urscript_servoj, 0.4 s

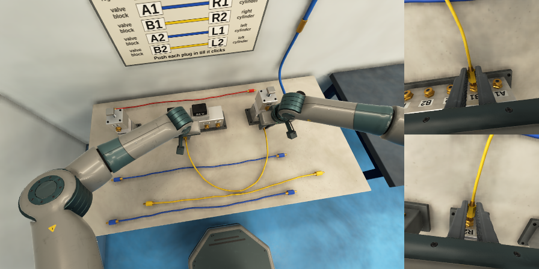R joints 84 33 -105 87 -105 65 -120, 707 -201 45, 20 0 -98, 0 100 0, 17. L joints 81 30 -100 87 72 -69 62, 706 161 50, 20 0 -98, 0 100 0, 17. Torso joints 804. Base. Camera 387 121 797, 39 -4 -92, -14 -99 -1
servoj([1.4608, 0.5716, -1.8287, 1.5194, -1.8382, 1.1423, -2.1025]) # right
rq_move(221) # right
servoj([1.4201, 0.5160, -1.7467, 1.5153, 1.2639, -1.2126, 1.0881]) # left
rq_move(221) # left
set_torso([0.804])
set_base([0.000, 0.000, 0.0000])

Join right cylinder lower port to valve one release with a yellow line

servoj([1.4601, 0.5652, -1.8260, 1.5010, -1.8338, 1.1403, -2.1160]) # right
rq_move(255) # right
servoj([1.4193, 0.5103, -1.7446, 1.4957, 1.2674, -1.2109, 1.0758]) # left
rq_move(255) # left
set_base([0.000, 0.000, 0.0002])
